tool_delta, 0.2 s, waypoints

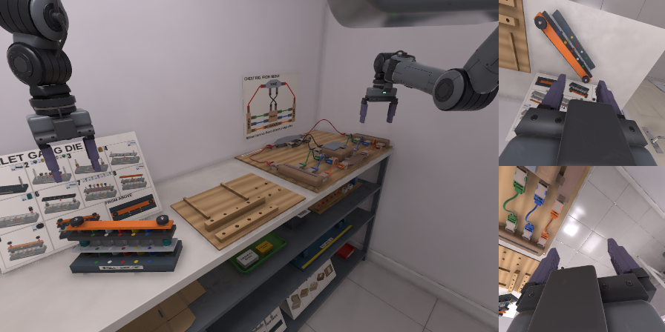R 501 232 962, 0 100 0, 100 0 -8, 94. L -372 208 470, 0 100 0, -72 0 -69, 60. Base. Camera 490, -1 40 92, 100 2 0

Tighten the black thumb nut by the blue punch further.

done
